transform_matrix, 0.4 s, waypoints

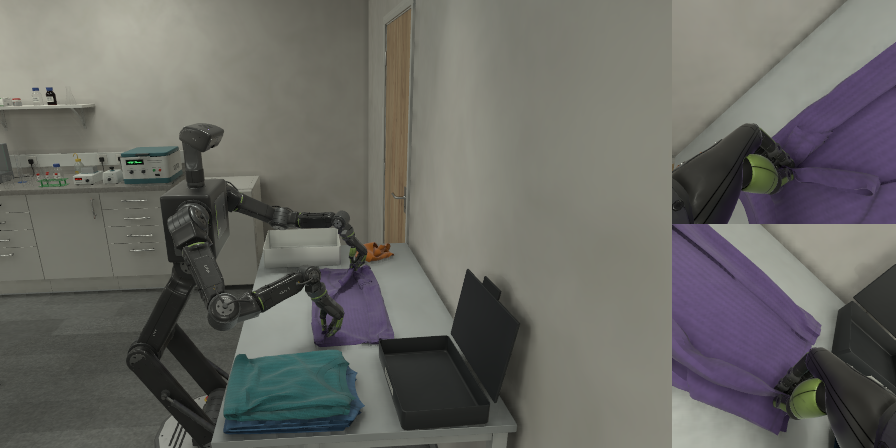R 482 -244 39, -22 0 -97, 97 1 -22, 0, tips 14 35 126, 20 50 126, 2 51 127, -13 47 122, -27 49 109. L 609 213 76, -23 0 -97, -97 0 23, 0, tips 14 -39 125, 22 -52 126, 3 -49 125, -12 -47 122, -27 -49 110. Base. Camera 475 -1634 852, 3 95 -30, 100 -4 -2
right matrix: -0.011 0.975 -0.223 0.482 1.000 0.012 0.002 -0.244 0.005 -0.223 -0.975 0.039; gripper: 0.000; thumb: 0.014 0.035 0.126; index: 0.020 0.050 0.126; middle: 0.002 0.051 0.127; ring: -0.013 0.047 0.122; little: -0.027 0.049 0.109
left matrix: -0.003 -0.973 -0.232 0.609 -1.000 0.004 -0.001 0.213 0.002 0.232 -0.973 0.076; gripper: 0.000; thumb: 0.014 -0.039 0.125; index: 0.022 -0.052 0.126; middle: 0.003 -0.049 0.125; ring: -0.012 -0.047 0.122; little: -0.027 -0.049 0.110
base: 0.000 0.000 0.000

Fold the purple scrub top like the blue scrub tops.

right matrix: -0.002 0.967 -0.255 0.488 1.000 0.002 0.000 -0.244 0.001 -0.255 -0.967 0.034; thumb: 0.021 0.080 0.102; index: 0.018 0.029 0.115; middle: 0.006 0.036 0.119
left matrix: 0.004 -0.966 -0.260 0.625 -1.000 -0.005 0.002 0.213 -0.003 0.260 -0.966 0.048; thumb: 0.021 -0.080 0.102; index: 0.018 -0.027 0.114; middle: 0.005 -0.039 0.119
